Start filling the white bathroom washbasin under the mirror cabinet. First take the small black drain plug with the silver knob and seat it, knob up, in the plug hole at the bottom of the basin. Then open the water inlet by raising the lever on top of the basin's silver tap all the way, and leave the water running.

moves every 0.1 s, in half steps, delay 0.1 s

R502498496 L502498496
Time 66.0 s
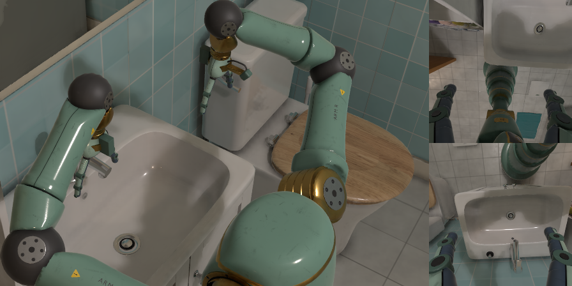C542 R516700503500600500448500415083t500451596i500549597e571687512 L466704451500600500552500585083t500550596i500451597e453690396

R502502496 L502502496
R502510496e497510501 L502510496e499512502
R499522497e496522500 L499522497e497526501
R499532497e495534502 L499532497e497536503
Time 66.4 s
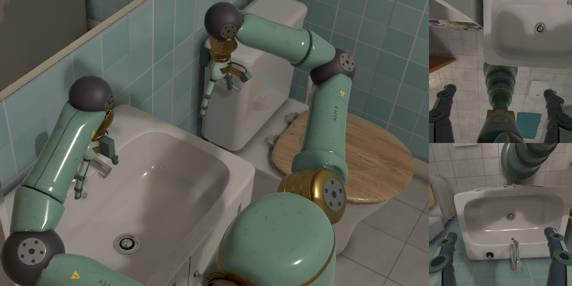C542 R516702503500600500448500415083t500450596i500549597e572687512 L466706451500600500552500585083t500550596i500451597e453691396

R499540497e497540503 L499542497e495542502
R502548496e498544504 L502550496e493548501
R502546496e498542504 L502546496e493546501
R502536496e497536501 L502536496e495538502
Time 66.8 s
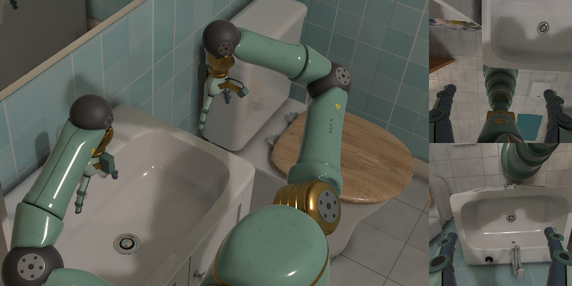C542 R516712503500600500448500415083t500450596i500549597e571696512 L466716451500600500552500585083t500550596i500451597e452699396

R502534496e496536500 L502536496e497538503
R502542496e495542502 L502542496e495544502
R501540498e495542502 L501540498e494544504
R501540498e495540502 L501540498e494542504
